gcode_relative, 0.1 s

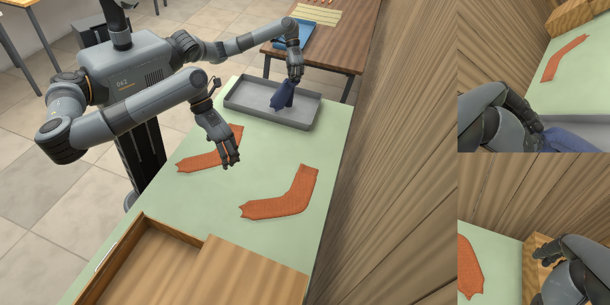R 503 46 335, 0 0 -100, 100 0 0, 96, tips 17 -13 122, 29 106 123, 6 107 125, -18 107 121. L 266 662 196, 11 -7 -99, -90 42 -13, 0, tips 17 -41 122, 24 -57 124, 6 -58 124, -13 -52 121. Base. Camera 971 -325 988, -51 43 -75, 65 76 0

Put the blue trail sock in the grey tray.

T2 G91 G1 X-3.3 Y6.7 Z-22.0 A0.3 B0.6 C0.2 S0.0
